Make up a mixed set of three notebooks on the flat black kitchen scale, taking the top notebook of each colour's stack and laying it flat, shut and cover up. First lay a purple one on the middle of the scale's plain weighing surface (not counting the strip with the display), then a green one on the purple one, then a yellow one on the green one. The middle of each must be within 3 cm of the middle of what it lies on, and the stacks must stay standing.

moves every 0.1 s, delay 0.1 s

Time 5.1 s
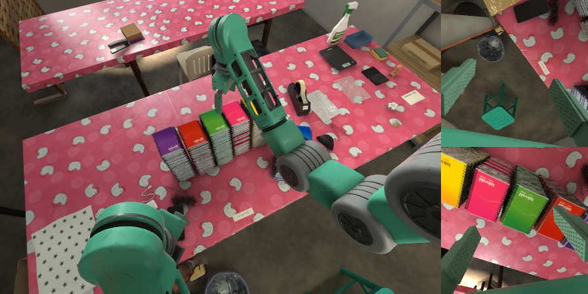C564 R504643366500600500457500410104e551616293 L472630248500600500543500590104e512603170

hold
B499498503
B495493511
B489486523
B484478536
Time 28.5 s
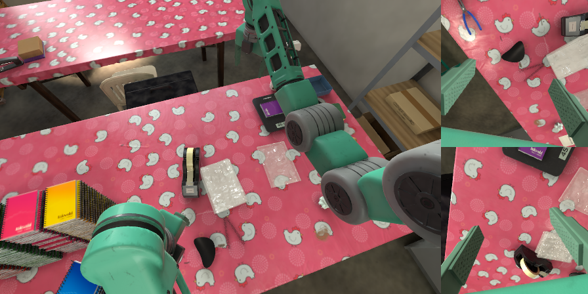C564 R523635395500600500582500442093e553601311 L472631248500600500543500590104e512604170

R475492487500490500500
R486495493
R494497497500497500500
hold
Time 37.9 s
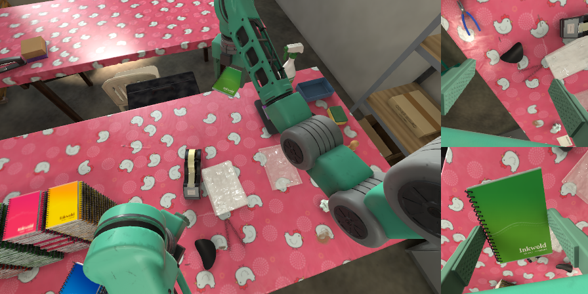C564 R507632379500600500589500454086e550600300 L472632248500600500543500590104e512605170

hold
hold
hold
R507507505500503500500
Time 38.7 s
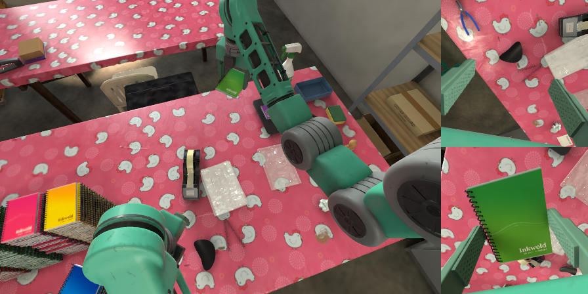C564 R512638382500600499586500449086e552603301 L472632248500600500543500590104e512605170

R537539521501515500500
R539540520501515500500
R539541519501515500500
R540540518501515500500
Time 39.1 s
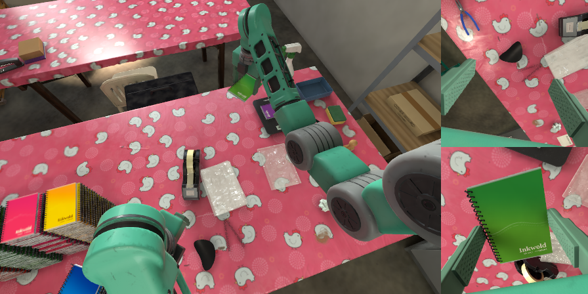C564 R525652389500600499575500434086e556610303 L472632248500600500543500590104e512605170

R541540517501515500500
R542540515500515499500
R542540514500515499500
R543540513501515500500
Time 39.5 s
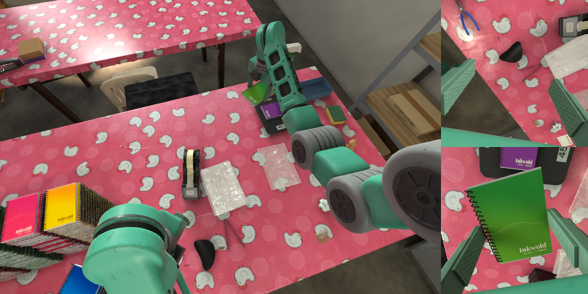C564 R541668396500600499560500420086e561614304 L472632248500600500543500590104e512605170

R543540512501515500500
R543540510501514500500
R541541509501514499500
R535542507501512500500
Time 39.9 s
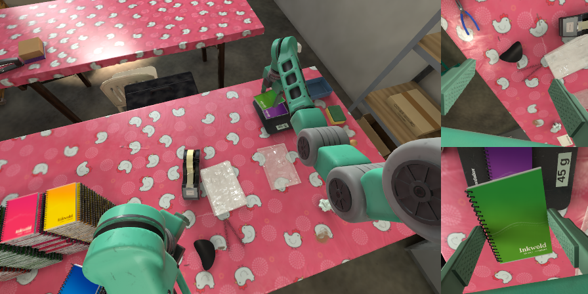C564 R557683400500600499544499410086e566617307 L472632248500600500543500590104e512605170

R527543504500510500500
R516538502500506500500
R509531501501503499500
R503520501
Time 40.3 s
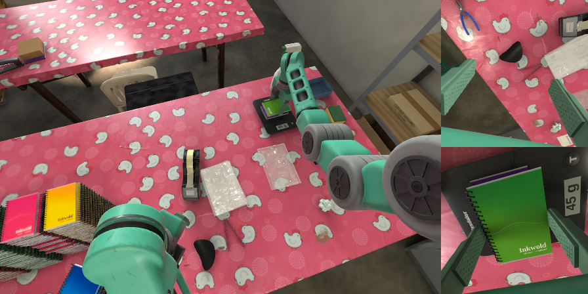C564 R568699402500600499531499405086e570618310 L472632248500600500543500590104e512605170

R501513500e500505501
R500505501
R500501501500500500500
hold
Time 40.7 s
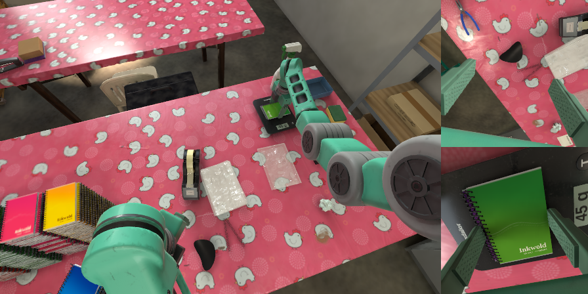C564 R569704403500600500530500405086e570618311 L472631248500600500543500590104e512604170

hold
hold
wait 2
R498501499
hold
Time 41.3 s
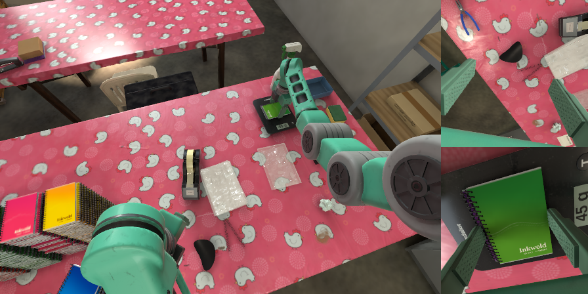C564 R569704403500600500530500405086e570618311 L472631248500600500543500590104e512604170

hold
hold
hold
R500500500500500500514
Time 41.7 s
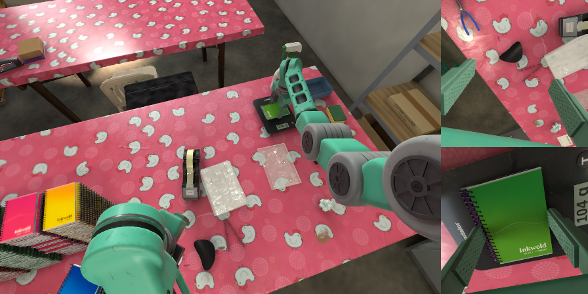C564 R568704402500600500530500405086e570618310 L472631248500600500543500590104e512604170

R500499500500500500507
hold
hold
hold
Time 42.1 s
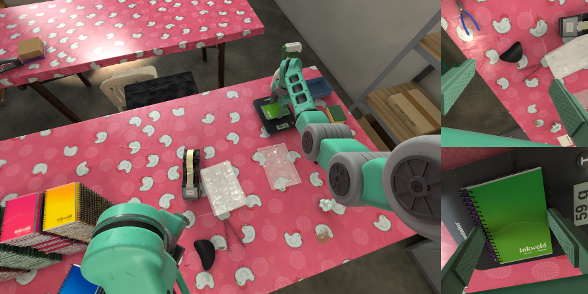C564 R568704402500600500530500405088e570618310 L472631248500600500543500590104e512604170

hold
hold
hold
hold
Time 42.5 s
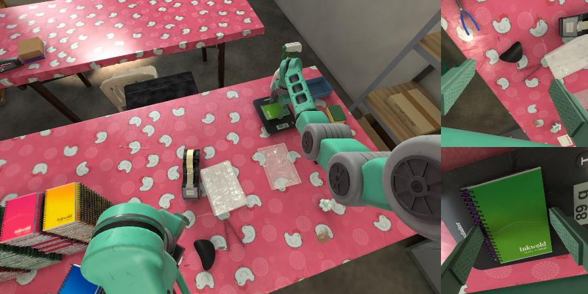C564 R568704402500600500530500405093e570618310 L472631248500600500543500590104e512604170

hold
R500497500
R500492500
R499484500
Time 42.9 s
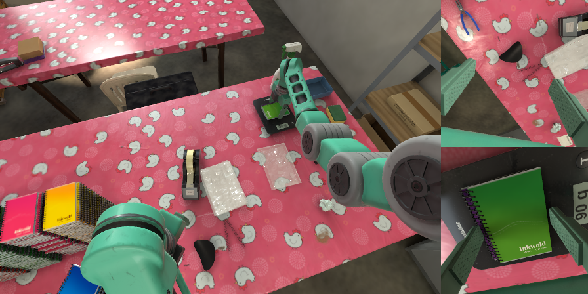C564 R568703402500600500530500405093e570618310 L472631248500600500543500590104e512604170

R497474500500499500500
R491464499500495500500
R482455498500489500500
R474452496499484500500
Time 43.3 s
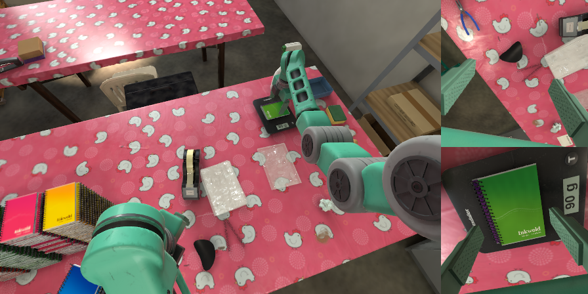C564 R566693402500600501534501406093e569618308 L472631248500600500543500590104e512604170

R468453495499482500500
R464454494499480500500
R462454492499480500500
R463455491499480500500
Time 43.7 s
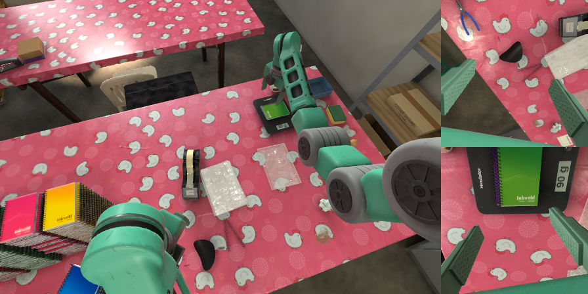C564 R554675400500600500555500417093e566617306 L472631248500600500543500590104e512604170

R464456490499480500500
R464455489500480500500
R463455488499480500500
R464455487499480500500
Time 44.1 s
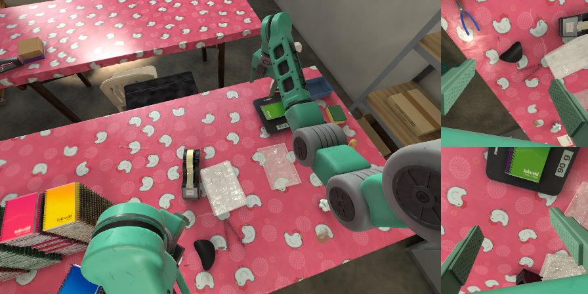C564 R541658396500600501575500434093e561613305 L472631248500600500543500590104e512604170

R465455487499480500500
R467457487500481501500
R470461487499482500500
R476468489499486500500
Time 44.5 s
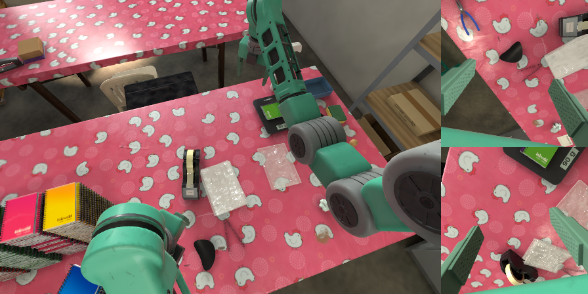C564 R527641391500600501589500455093e557606305 L472631248500600500543500590104e512604170

R482475491499489500500
R488484494500493500500
hold
hold
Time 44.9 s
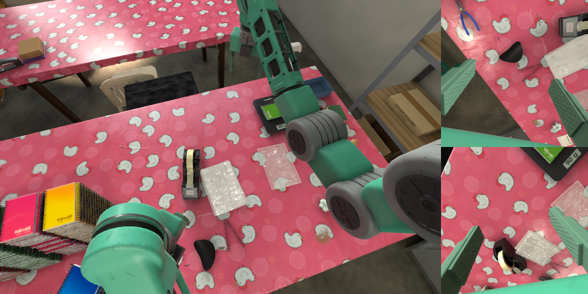C564 R521632388500600500595500468093e554600305 L472631248500600500543500590104e512604170

hold
hold
hold
B501501501
B503505507
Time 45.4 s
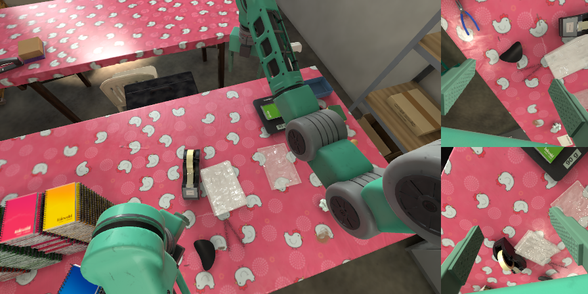C564 R521632388500600500595500468093e554600305 L472631248500600500543500590104e512604170

B507512518
B512520532
B517529546
B521536557
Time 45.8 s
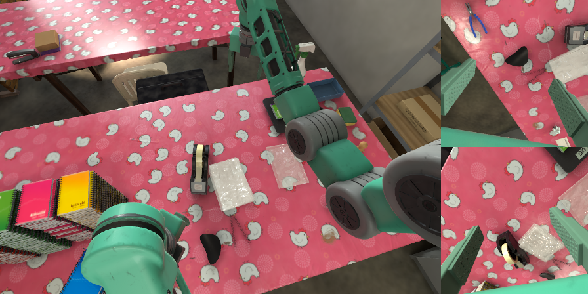C564 R521632388500600500595500468093e556600306 L472631248500600500543500590104e513604172

B525543567
B527548573
B528551579
B528552580
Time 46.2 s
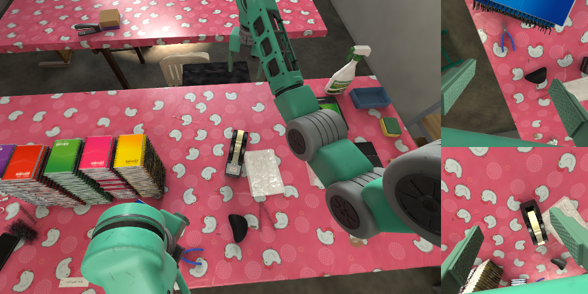C564 R521632388500600500595500468093e559600306 L472631248500600500543500590104e514604173

B528551579
B527549575
B525546571
B523541564
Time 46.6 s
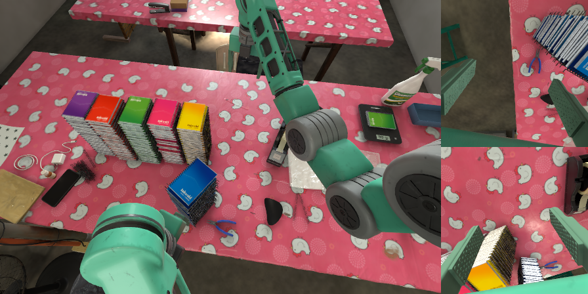C564 R521632388500600500595500468093e558600306 L472631248500600500543500590104e514604172

B519534554
B515526541
B510517528
B506509514
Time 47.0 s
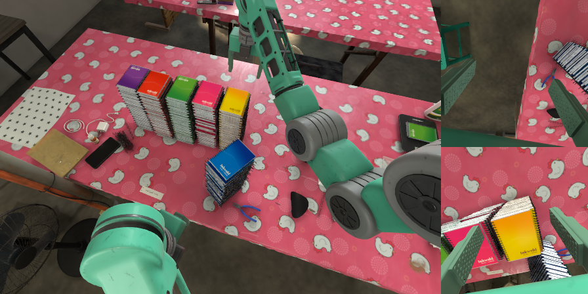C564 R521632388501600500595499468093e556600306 L472631248500600500543500590104e513604171

hold
hold
hold
hold
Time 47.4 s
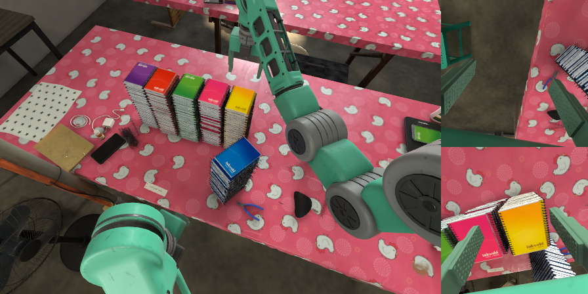C564 R521632388500600500595500468093e553600305 L472631248500600500543500590104e512604170

hold
hold
R499502494
R497504486e502501487 Le500501500
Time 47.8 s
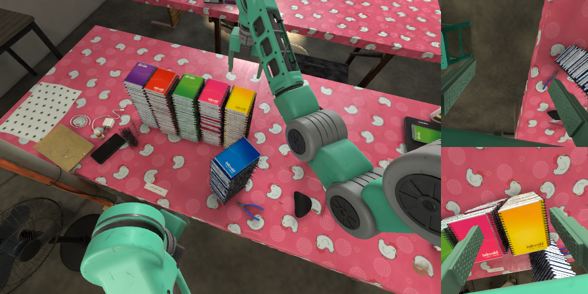C564 R521632388500600500595500468093e554600305 L472631248500600500543500590104e512604170

R495507478
R494510474500499500500
R492517473
R493523474
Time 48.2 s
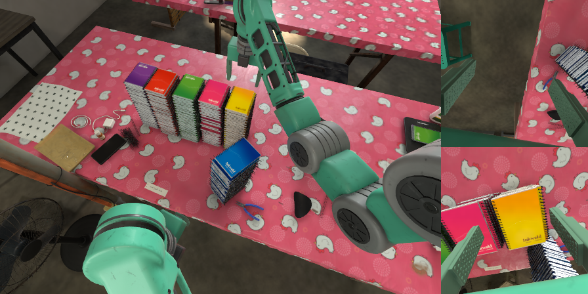C564 R519636380500600501595500468093e555603299 L472632248500600500543500590104e512605170

R495528481
R498528490
R499525497
R500520500
